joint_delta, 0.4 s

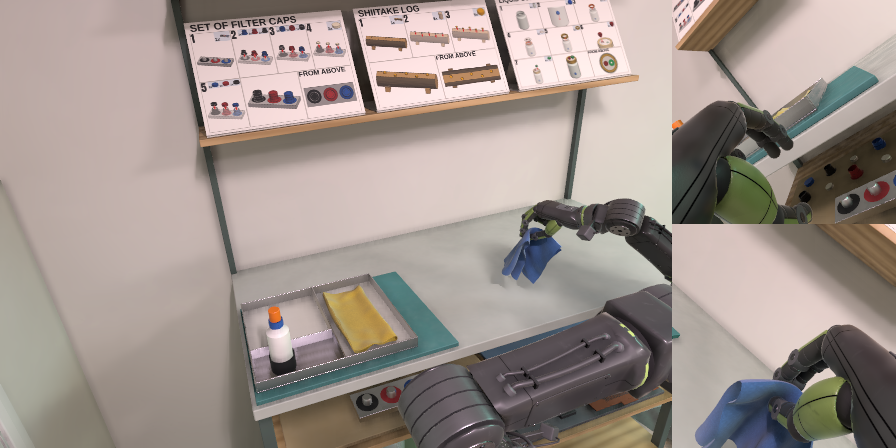R joints 43 16 -42 119 5 -75 36, 539 -5 188, 54 19 -82, 77 27 57, 0, tips 16 42 123, 23 55 125, 6 55 124, -10 43 56, -22 42 51. L joints 8 92 -85 128 -73 -76 141, 311 382 1, 70 5 -71, -71 -5 -70, 52, tips 15 -13 124, 23 -80 125, 6 -81 125, -10 -40 66, -21 -39 60. Torso joints 409. Base. Camera -248 731 699, 88 -26 -41, -32 -94 -9

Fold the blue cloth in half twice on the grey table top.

R506501502496516495494500t502515494i498491497m500494497r500500500l500500500 L500500500500500500500501t500500500i500499500m500500500r500500500l499501500 B500500500
